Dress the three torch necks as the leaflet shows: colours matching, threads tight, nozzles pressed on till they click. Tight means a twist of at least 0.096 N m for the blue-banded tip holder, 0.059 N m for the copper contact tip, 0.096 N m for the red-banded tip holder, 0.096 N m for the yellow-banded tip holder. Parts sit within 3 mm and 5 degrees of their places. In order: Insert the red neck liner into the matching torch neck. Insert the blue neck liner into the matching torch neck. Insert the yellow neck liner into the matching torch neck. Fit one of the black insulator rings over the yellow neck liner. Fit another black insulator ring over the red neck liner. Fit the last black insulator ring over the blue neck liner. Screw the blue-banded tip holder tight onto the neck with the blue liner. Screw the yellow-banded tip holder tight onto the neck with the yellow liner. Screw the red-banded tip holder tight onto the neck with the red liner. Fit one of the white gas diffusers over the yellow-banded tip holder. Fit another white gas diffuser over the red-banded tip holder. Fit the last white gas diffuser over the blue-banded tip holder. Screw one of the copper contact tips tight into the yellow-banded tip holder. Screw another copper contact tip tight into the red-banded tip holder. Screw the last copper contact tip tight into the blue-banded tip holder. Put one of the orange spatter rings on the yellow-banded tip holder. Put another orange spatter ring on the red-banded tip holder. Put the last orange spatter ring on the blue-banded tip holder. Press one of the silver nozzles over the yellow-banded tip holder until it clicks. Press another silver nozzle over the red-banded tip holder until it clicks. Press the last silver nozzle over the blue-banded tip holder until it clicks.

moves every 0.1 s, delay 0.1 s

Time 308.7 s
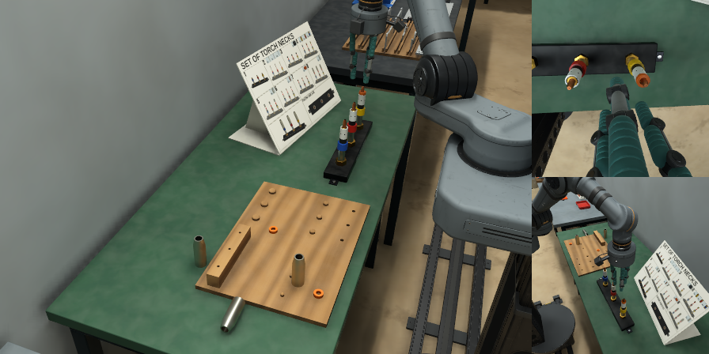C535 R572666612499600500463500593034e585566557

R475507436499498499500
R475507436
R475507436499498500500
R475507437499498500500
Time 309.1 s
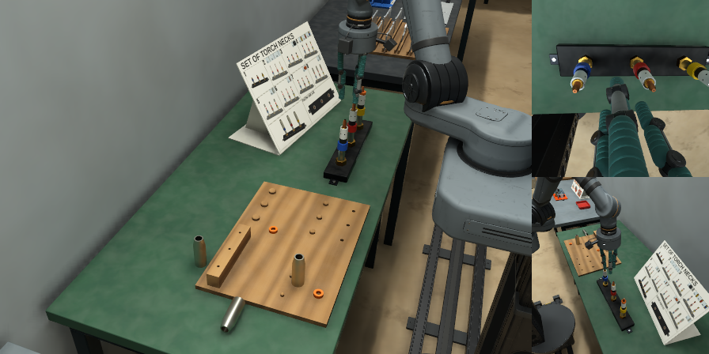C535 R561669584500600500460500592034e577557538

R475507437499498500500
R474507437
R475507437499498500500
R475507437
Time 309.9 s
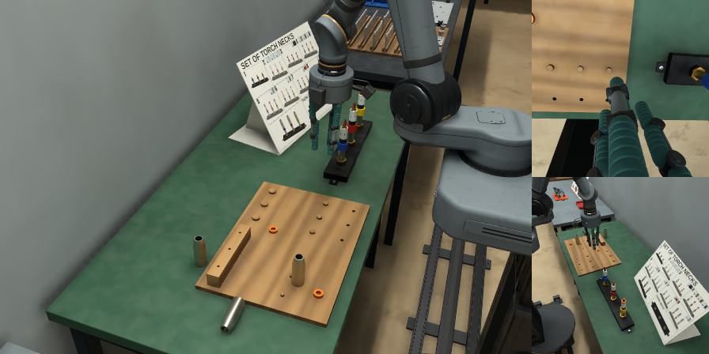C535 R540676528500600500456500590034e562552502

R482507436499498500500e487503453
R486507434e491505447
R490506431500498500500e496505447
R495506432e501505447
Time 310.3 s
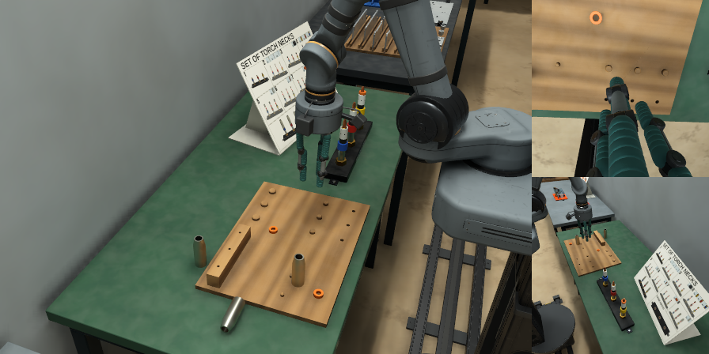C535 R533679499500600500454500589034e558554480

R499507434499498500500e505506449
R503508432499498500500e506506452
R506511434500498500500e505507456
R506522445500498500500e495513465
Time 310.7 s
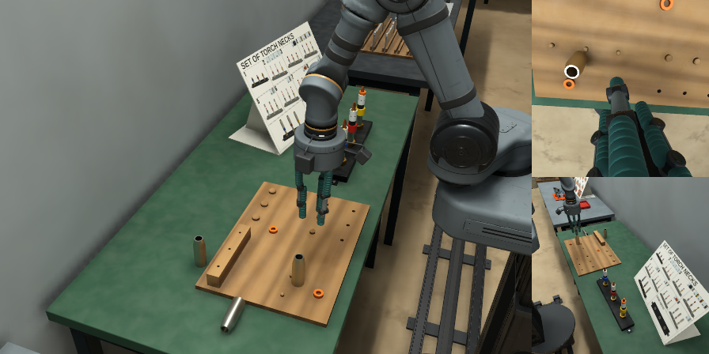C535 R533682469501600500451500587034e560557459

R504532459e482521476
R502540474499499500500e474527486
R500543487
R500540495
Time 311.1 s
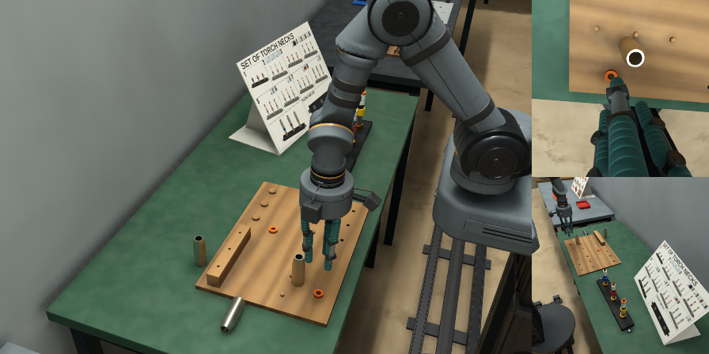C535 R535697453501600501450500586034e550569451

R500532499
R500518500
hold
R500500501
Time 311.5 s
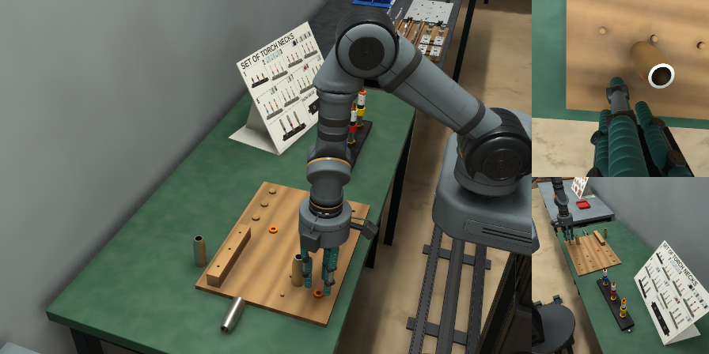C535 R535709453501600500450501586034e544576452

hold
R500502500
R500507500
R499513500
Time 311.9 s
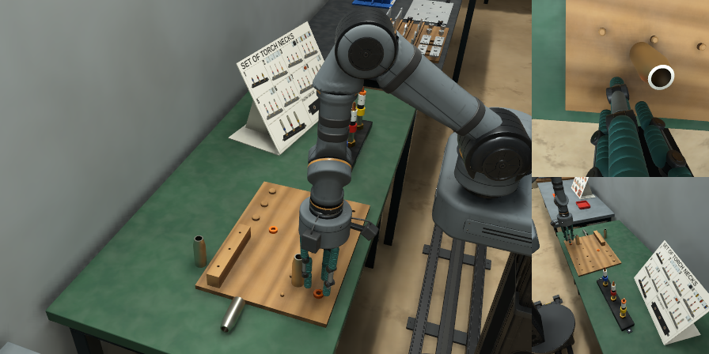C535 R535710453501600500450500586034e543578452

R500515500
R500513500
R500507500
R500502499500499500465
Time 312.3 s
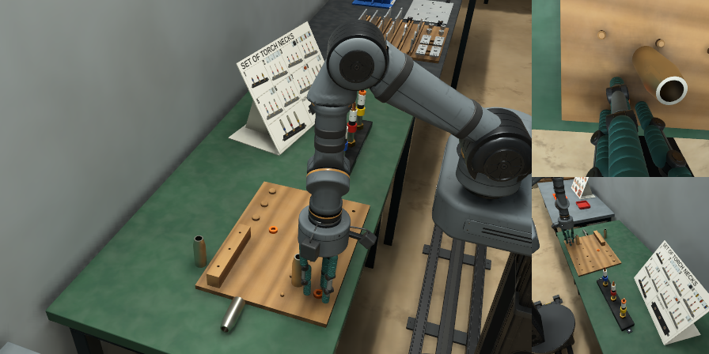C535 R535715453501600500450501586034e541583453

hold
R500500500
hold
hold
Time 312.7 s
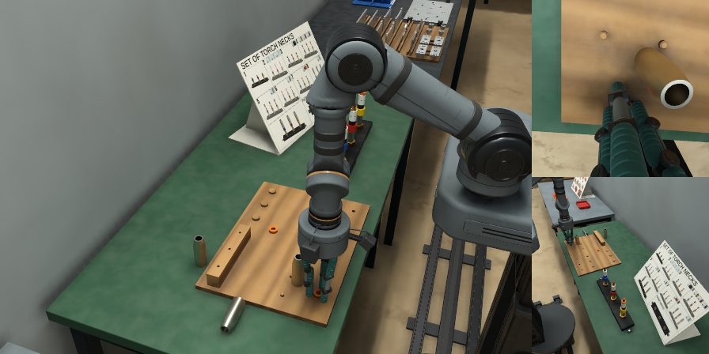C535 R535716453501600500449501586021e540583452

hold
hold
hold
R500484500
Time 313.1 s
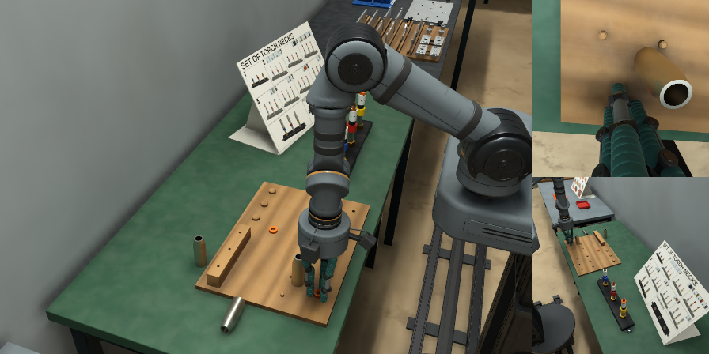C535 R535716453501600500449501586020e541583453

R500466500
R500450501e543462494
R500442505
R500446522500501500500
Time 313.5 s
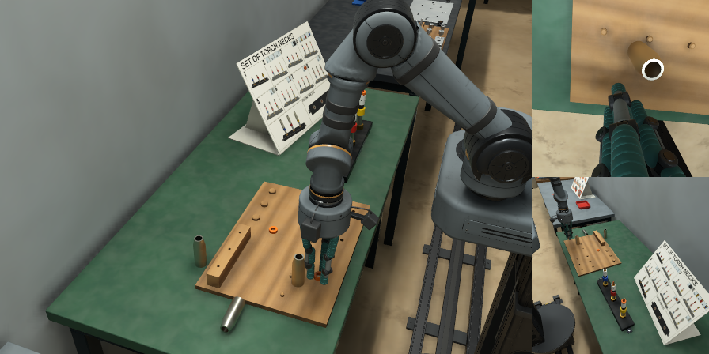C535 R535695453500600500449500586020e556567451

R496458541
R494474556500502498500
R495486564
R498492566501502500500
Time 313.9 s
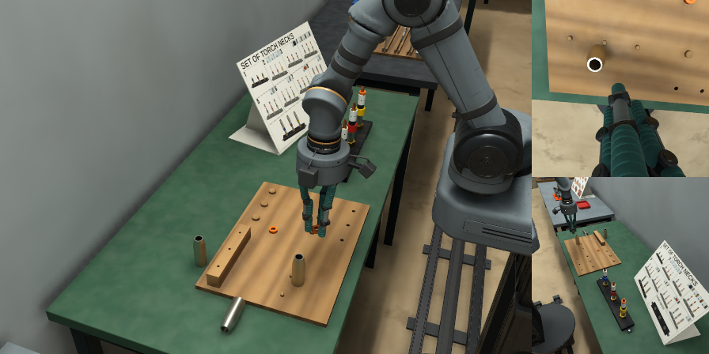C535 R533682475501600499451501587020e561558464

R501493566501502500500
R506492565501502500500
R508492566501502500500
R512493565501502500500
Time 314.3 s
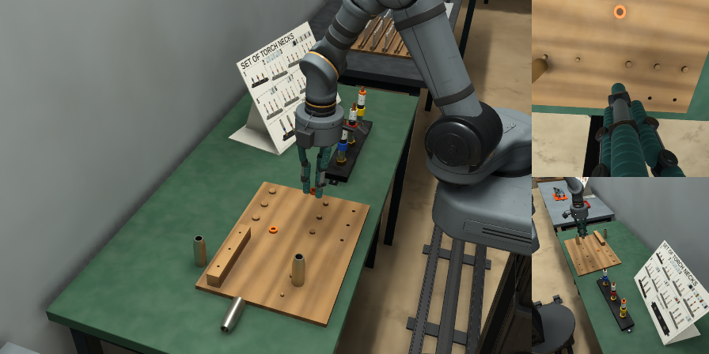C535 R534679504500600499453501588020e561558481

R515493563501502500500e506504534
R517492562501502500500
R520492561501502499500
R522493561500502499500
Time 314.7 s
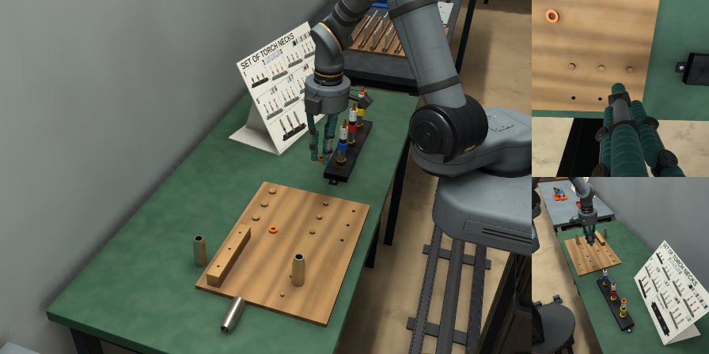C535 R542675531500600499456501590020e564559497

R523493561500502500500
R523493560501502500500
R524493560501502500500
R524492560501502500500
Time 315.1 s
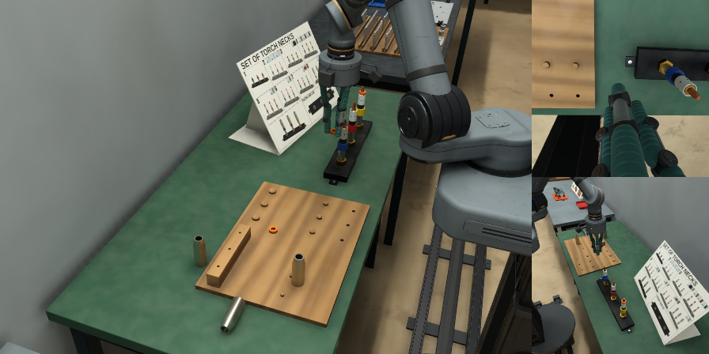C535 R552672558500600499458501591020e568562516

R524493560501502500500
R523493560500502501500
R524493560501502501500
R523497558
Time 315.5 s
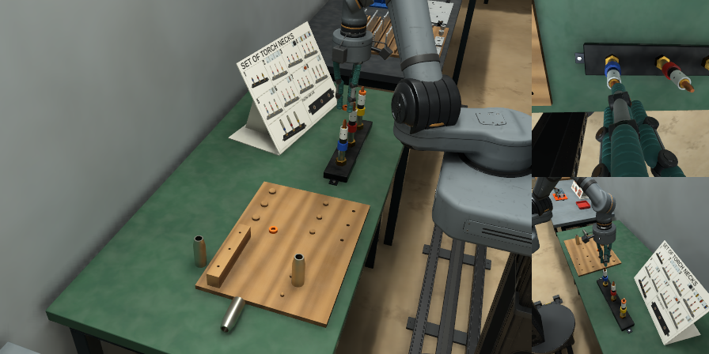C535 R562669585500600498461502592020e573567535

R521503552501501500500e512520539
R514512537e507523530
R507519521501501500500e503518518
R502514508
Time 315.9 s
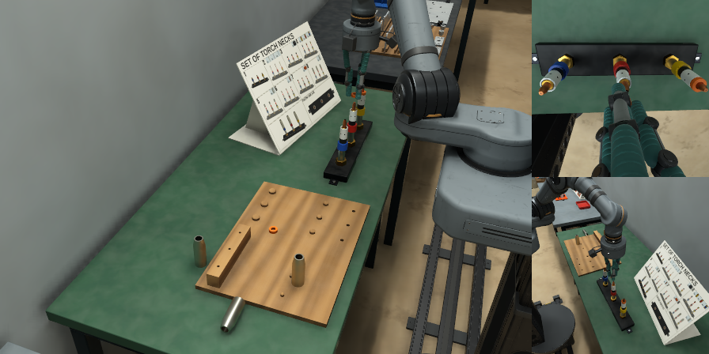C535 R569673602500600498462502593020e577576550

hold
hold
hold
R500504499
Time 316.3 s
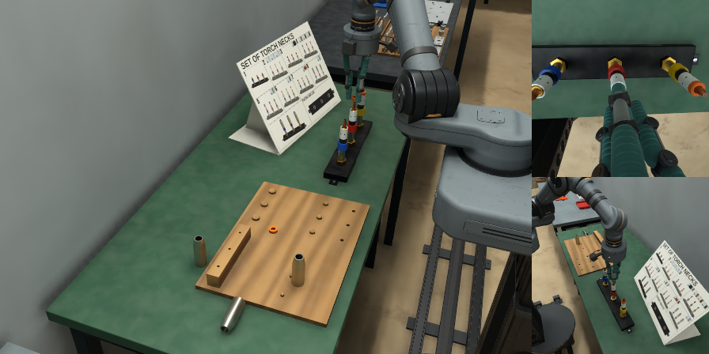C535 R569675602500600499463501593020e577576550

R500507500
R500508500
R500507500
hold
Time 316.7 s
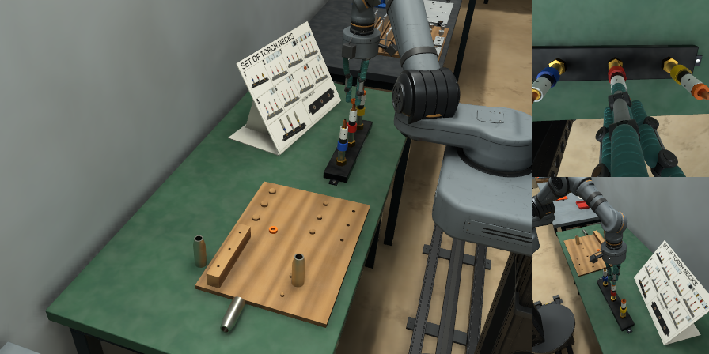C535 R569678602500600499463501593020e576578551

hold
hold
R500506500
R500511500
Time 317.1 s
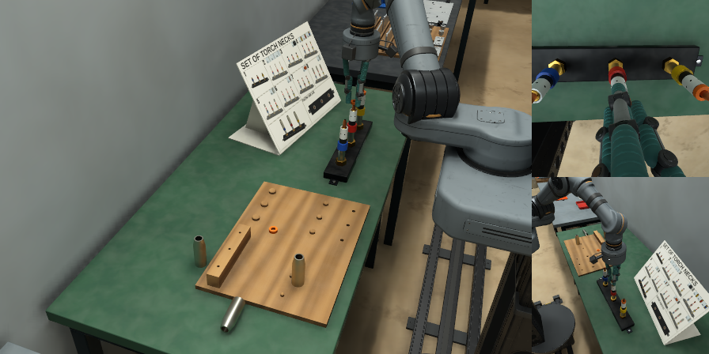C535 R569679602500600499463501593020e576578551

R500512500
R500510500
R500506500
R500501500500500501510
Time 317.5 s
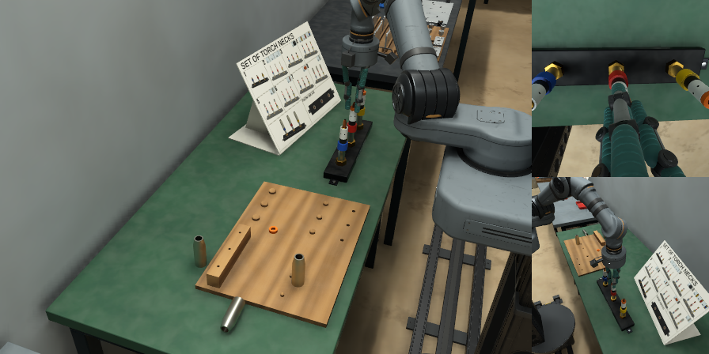C535 R569683602500600499463501593020e576580552

R500501500500500501509
hold
hold
hold
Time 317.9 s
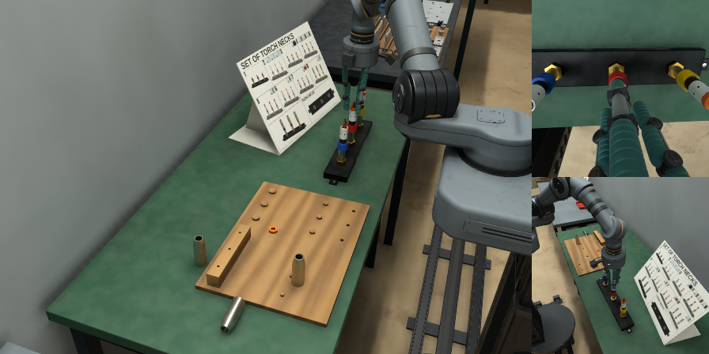C535 R569683602499600499463501593029e577580552

hold
hold
R500483500500500500506
R500465500
R499449498
